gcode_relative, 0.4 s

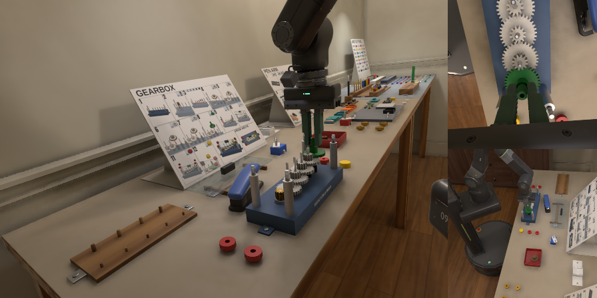R 325 -289 108, 0 0 -100, 84 -54 0, 12. Base. Camera 437 336 287, 14 -95 -28, -99 -11 -12

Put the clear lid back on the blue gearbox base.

G91 G1 X0.7 Y-1.0 Z11.2 A0.0 B0.0 C0.0 S25.7
